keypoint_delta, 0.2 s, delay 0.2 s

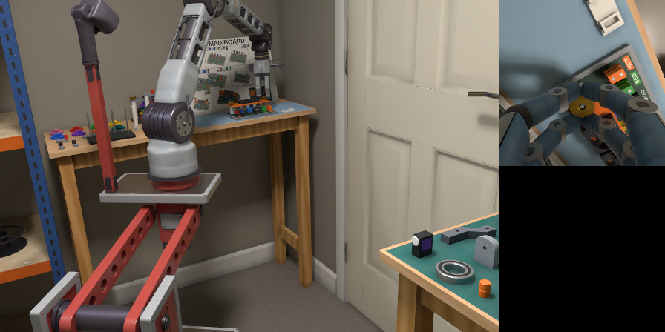R 37 357 1969, 0 100 1, -8 1 -100, 0, tips 18 -8 146, 18 7 146, -18 7 146, -18 -7 146. Base. Camera 1272, -2 32 95, 100 6 0

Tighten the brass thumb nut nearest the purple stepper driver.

R500499500475501503525500497t500494501i500507500m500508501r500493500 B500500500
